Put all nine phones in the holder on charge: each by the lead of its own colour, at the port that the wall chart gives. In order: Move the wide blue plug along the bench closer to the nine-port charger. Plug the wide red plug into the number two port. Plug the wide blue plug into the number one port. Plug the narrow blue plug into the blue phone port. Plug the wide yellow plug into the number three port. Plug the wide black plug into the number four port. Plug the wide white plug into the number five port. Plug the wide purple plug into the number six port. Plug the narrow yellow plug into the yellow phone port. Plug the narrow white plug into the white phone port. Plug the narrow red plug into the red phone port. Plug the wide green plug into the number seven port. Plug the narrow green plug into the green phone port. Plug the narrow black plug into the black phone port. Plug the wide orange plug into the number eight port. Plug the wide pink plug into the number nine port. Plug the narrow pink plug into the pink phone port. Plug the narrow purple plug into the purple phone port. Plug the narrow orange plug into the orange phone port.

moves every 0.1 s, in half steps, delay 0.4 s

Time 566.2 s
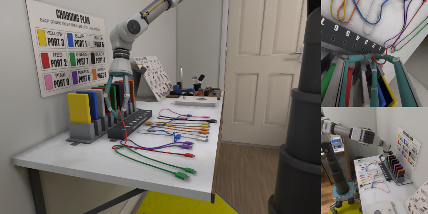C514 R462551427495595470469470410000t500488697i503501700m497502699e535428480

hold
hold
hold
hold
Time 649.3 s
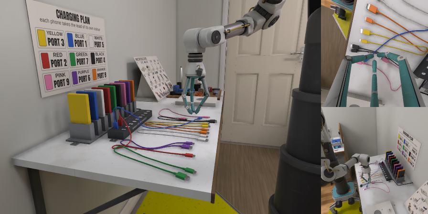C514 R534557461500600500410500544013t500493700i514508700m487508699e616459496

R502502504504466478500
R505502504505462476500
R504500505504460475500
R505500504505460474500
R504500505505462474500
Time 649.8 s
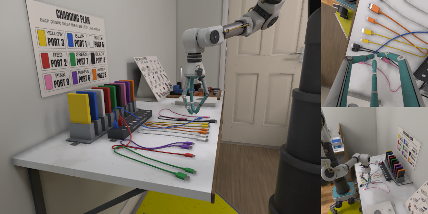C514 R535557462507600502406506533012t500493700i514508700m487508699e612460496

R505502504506462475500
R505502504505462476500
R506504502505462476500
R506504502504462475500
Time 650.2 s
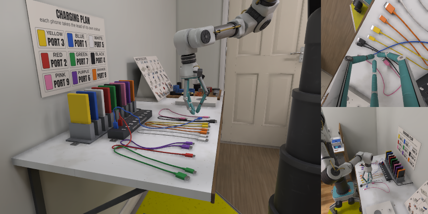C514 R536557463521598507403520511012t500493700i514508700m487508699e603463494

R506504502505462474500
R505502504505462476500
R505502504505462476500
R506502502505462476500
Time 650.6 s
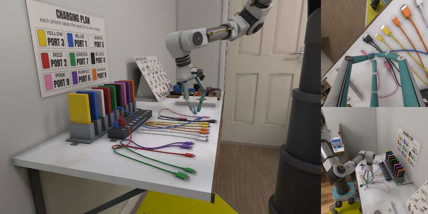C514 R537557464532593516406534490012t500493700i514508700m487508699e595466491

R508504503505462476500e447500488
R506504502505462476500e442490491
R508506503505462476500e436484495
R509508502504462475500e437484491
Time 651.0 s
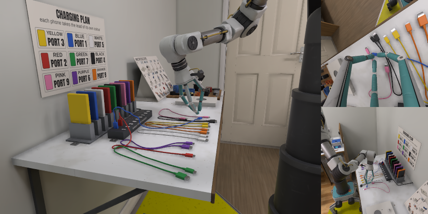C514 R538557465539588525415546473012t500493700i514508700m487508699e588468488

R509512502504464475500e438486489
R508522503503470480500e445488486
R506530502504476485500e458498483
R505526504
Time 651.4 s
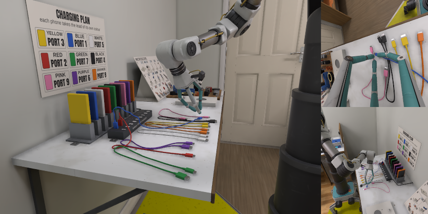C514 R539557466544581538431558456012t500493700i514508700m487508699e578466487

R503516502
hold
hold
hold
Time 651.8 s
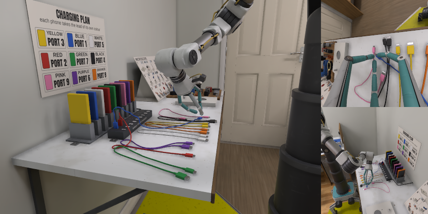C514 R540560467546575548447566447012t500493700i514508700m487508699e571465485

R503512500
R503522500
R503526500
R502522501
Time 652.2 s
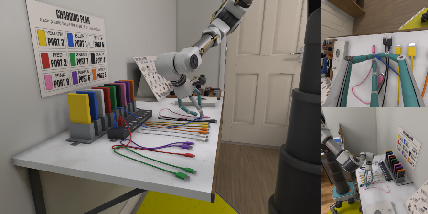C514 R540561467546574548448567446012t500493700i514508700m487508699e571465485

R502514501
hold
Ri500501500
Ri500502500m500501501
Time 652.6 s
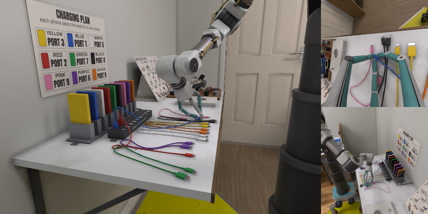C514 R541564467546574548448567447012t500493700i514508700m487508699e571467484

Ri500503500
Ri495501500m505500501
Ri495501501
Ri495501501m506501501
Ri495501501m507501500
Ri494500500m508501499
Ri493500499m507501498
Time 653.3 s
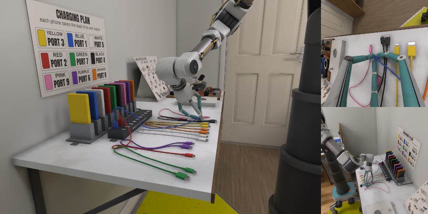C514 R541565467546574548448567447009t500493700i511507700m489506700e571467483

Ri493500498m506503498
Rm504504498
Rm504505498
hold
